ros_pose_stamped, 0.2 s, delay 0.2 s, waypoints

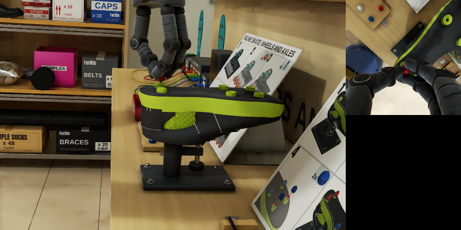R 564 -118 224, 7 -6 -100, 68 -73 9, 0, tips 0 -12 176, 15 11 178, -15 9 178. Base. Camera 473 -968 359, 14 96 -26, 99 -13 7
pose: {position: {x: 0.5642, y: -0.1177, z: 0.2236}, orientation: {x: 0.930, y: 0.365, z: 0.021, w: 0.042}}
gripper: {position: 0.0000}
thumb: {thumb_x: 0.0000, thumb_y: -0.0116, thumb_z: 0.1763}
index: {index_x: 0.0152, index_y: 0.0107, index_z: 0.1784}
middle: {middle_x: -0.0152, middle_y: 0.0089, middle_z: 0.1775}
base: {forward: 0.0000, left: 0.0000, turn_left: 0.000}

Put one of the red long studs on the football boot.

pose: {position: {x: 0.5635, y: -0.1181, z: 0.2217}, orientation: {x: 0.930, y: 0.365, z: 0.024, w: 0.042}}
thumb: {thumb_x: 0.0000, thumb_y: -0.0077, thumb_z: 0.1748}
index: {index_x: 0.0152, index_y: 0.0064, index_z: 0.1770}
middle: {middle_x: -0.0152, middle_y: 0.0060, middle_z: 0.1756}
base: {forward: 0.0000, left: 0.0001, turn_left: 0.001}
